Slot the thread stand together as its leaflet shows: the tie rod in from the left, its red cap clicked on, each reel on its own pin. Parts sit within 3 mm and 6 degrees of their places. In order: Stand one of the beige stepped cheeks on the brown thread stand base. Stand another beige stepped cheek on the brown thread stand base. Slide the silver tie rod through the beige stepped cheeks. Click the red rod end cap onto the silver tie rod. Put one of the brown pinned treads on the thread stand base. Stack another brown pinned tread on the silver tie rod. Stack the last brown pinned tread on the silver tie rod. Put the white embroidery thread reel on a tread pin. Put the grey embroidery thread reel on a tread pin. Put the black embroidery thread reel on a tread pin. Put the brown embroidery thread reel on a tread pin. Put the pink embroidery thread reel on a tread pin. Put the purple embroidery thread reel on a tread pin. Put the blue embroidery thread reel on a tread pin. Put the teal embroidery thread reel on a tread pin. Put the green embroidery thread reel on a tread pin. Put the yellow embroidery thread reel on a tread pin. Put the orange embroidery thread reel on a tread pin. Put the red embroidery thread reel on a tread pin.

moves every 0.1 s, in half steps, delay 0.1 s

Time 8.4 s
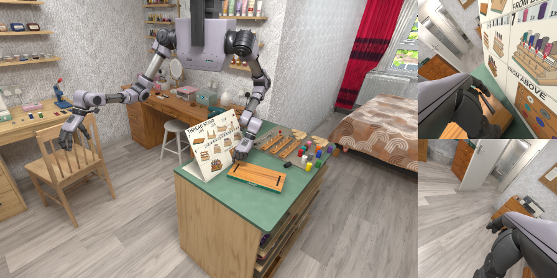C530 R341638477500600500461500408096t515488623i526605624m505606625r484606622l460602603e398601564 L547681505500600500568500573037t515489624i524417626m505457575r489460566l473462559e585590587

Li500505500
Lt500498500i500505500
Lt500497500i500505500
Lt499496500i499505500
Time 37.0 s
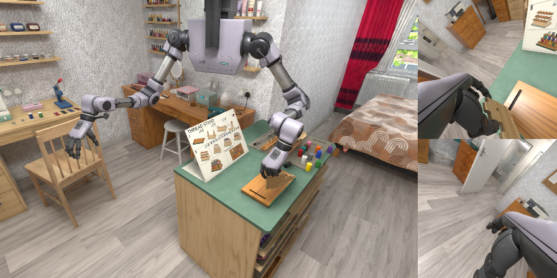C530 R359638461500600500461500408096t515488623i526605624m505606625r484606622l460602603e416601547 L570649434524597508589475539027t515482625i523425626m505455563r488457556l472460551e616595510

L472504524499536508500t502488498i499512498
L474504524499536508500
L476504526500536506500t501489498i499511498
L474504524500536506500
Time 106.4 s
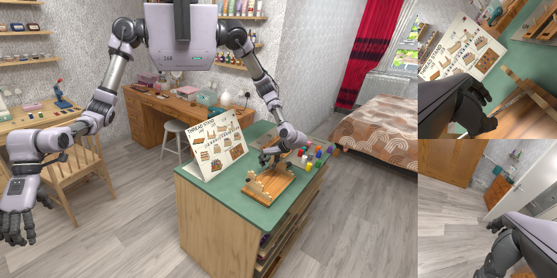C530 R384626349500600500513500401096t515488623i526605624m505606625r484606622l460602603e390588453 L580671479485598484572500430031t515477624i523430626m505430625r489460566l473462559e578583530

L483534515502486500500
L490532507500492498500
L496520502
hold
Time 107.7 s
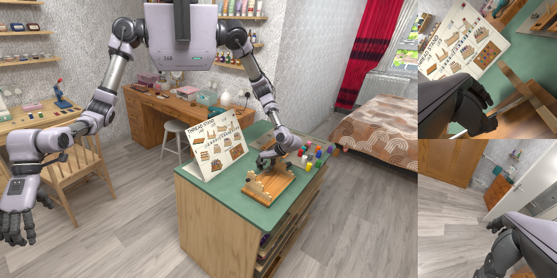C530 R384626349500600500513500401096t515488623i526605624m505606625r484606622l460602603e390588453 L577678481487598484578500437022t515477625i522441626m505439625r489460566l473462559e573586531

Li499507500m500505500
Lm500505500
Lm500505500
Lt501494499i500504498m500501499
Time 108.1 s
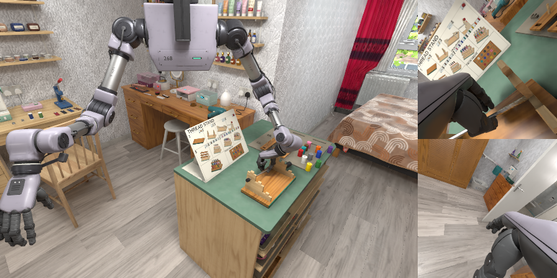C530 R384626349500600500513500401096t515488623i526605624m505606625r484606622l460602603e390588453 L577678481487598484578500437016t515477625i521448626m505445626r489460566l473462559e574586531

Lt501489498i500505498m500501498r500500499l500500499
Lt501485497i500506498m500503498r500500497l500500497
L498502500t501485497i500505498m500505498
Li499508497m500505498r500500497l500500498
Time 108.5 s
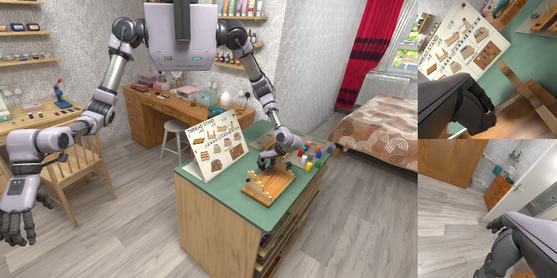C530 R384626349500600500513500401096t515488623i526605624m505606625r484606622l460602603e390588453 L577678481487598484578500437005t515471624i521452625m505448624r489460564l473462558e574586531

Lt501488497i499510496m500504498r500500497l500500498
Lt501488497m500504499l500500498
Lt501487497i499510496m500504499r500500497l500500498
Ll500499498
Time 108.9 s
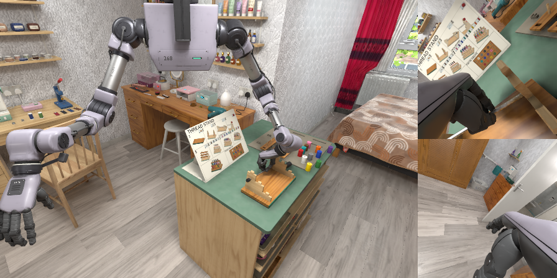C530 R384626350500600500513500401096t515488623i526605624m505606625r484606622l460602603e390588453 L577678481487598484578500437003t515470624i520453625m505451623r489460561l473462555e573586531

Lt502486496r500499497l500499498
L500500498
L504492500504502498500r500499498l500499498
L508484499508504493500
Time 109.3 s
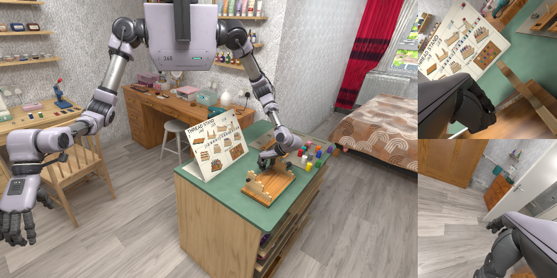C530 R384626350500600500513500401096t515488623i526605624m505606625r484606622l460602603e390588453 L577678481487598484578500437002t515470624i520453624m505452624r488459557l473461553e573586531

L512482499511506491500t501491498i500505498m500502500r500498499l500499499
L512480499511506489500t501496500i500501500m500500501r500499501l500500501
L510478499511506489500t501495499i500498500r500500502
L512478501513506489500t501493498i500499500m500500499
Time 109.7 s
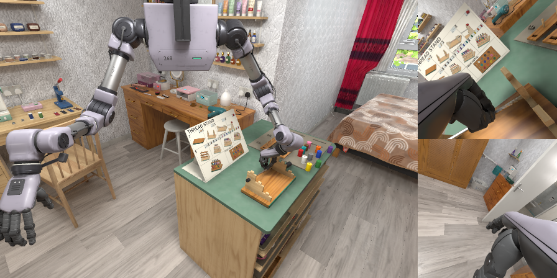C530 R384626349500600500513500401096t515488623i526605624m505606625r484606622l460602603e390588453 L579674481493599491575500434000t515466623i520456624m505454623r488457556l472460552e574586530

L512482501511506491500t501492498m500501499
L514484503509504491500t501491497i500501499m500502499
L508490505t501490497r500500499
Lt502489497i500502499m500502499r500499499l500500499
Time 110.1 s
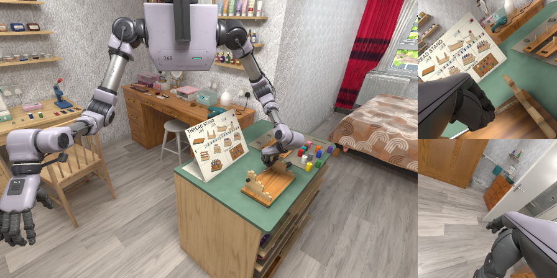C530 R384626349500600500513500401096t515488623i526605624m505606625r484606622l460602603e390588453 L583670482500600499572500431000t515464623i520455624m505454623r488458558l472461553e574586529

Lr500499498l500499499
Ll500499499
Li500499500
Lt501495498i501494502m500495501r500501502l500501501
Lt501505500i501486502m500485502r500501505l500501504
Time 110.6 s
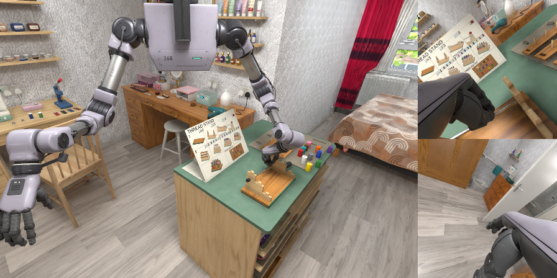C530 R384626350500600500513500401096t515488623i526605624m505606625r484606622l460602603e390588453 L583670483500600500572500431000t514463623i520454624m505454623r488457556l472460551e574586530

Lt501512501i502478501m500477503r500502509l501503506
Lt500514502m500482502r500502507l501502506
Li501488499m500490500r500501505l500501504
hold
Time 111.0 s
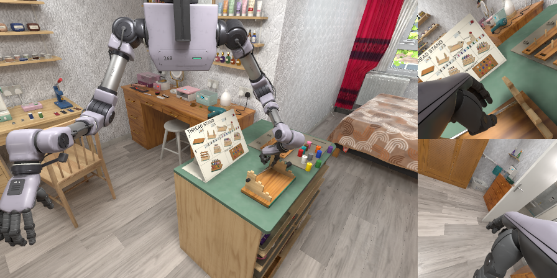C530 R384626350500600500513500401096t515488623i526605624m505606625r484606622l460602603e390588453 L583670483500600500572500431027t515474624i522433625m505432626r489460565l473463558e574586530

Lt500501500
hold
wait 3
L500480500
L500462500
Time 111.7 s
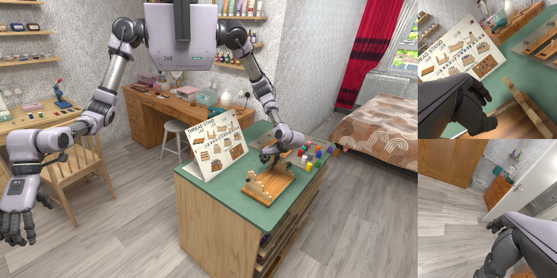C530 R384626350500600500513500401096t515488623i526605624m505606625r484606622l460602603e390588453 L583670483500600500572500431031t515476625i523430625m505430625r489460566l473462559e574586530

L502460500500502502500
L498474498496500504500
L494494494489498511500
L489514493485498515500
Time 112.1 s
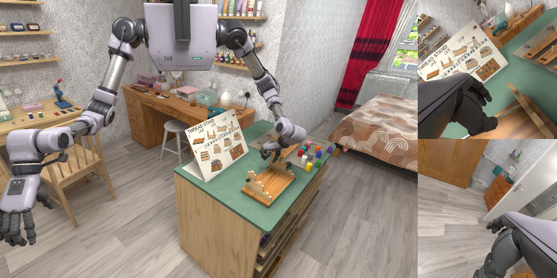C530 R384626349500600500513500401096t515488623i526605624m505606625r484606622l460602603e390588453 L582662482499600499572500431031t515476625i523430625m505430625r489460566l473462559e580580533

L487522491481498517500
L487526491483498517500
L494530496489498511500
L496534498
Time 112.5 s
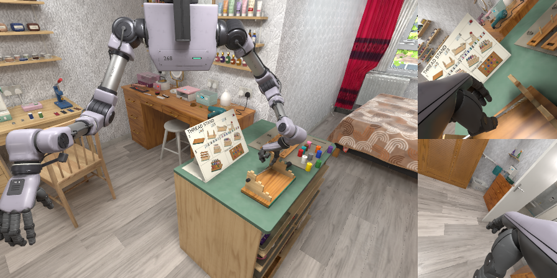C530 R384626350500600500513500401096t515488623i526605624m505606625r484606622l460602603e390588453 L580666480487598487573500432031t515476625i523430625m505430625r489460566l473462559e581579533

L500522500
hold
hold
hold
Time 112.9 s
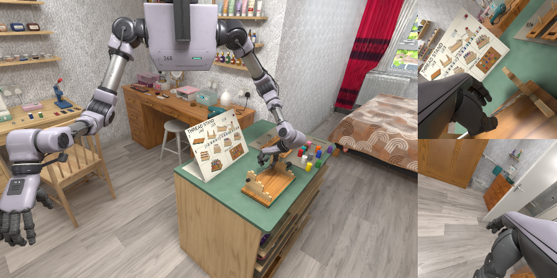C530 R384626350500600500513500401096t515488623i526605624m505606625r484606622l460602603e390588453 L579671480485598484574500432031t515476625i523430625m505430625r489460566l473462559e578582532

L500516500
L502532500
L500536500500502500500
L500530500
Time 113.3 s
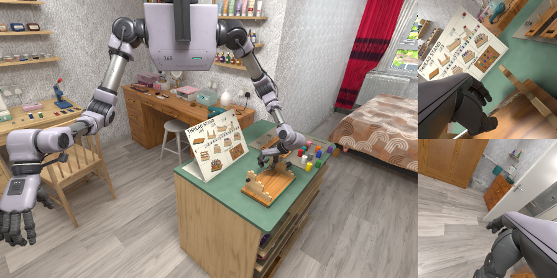C530 R384626350500600500513500401096t515488623i526605624m505606625r484606622l460602603e390588453 L579675480485598484574500432031t515476625i523430625m505430625r489460566l473462559e576584530

L498518500
hold
hold
Lt500497500m500501500
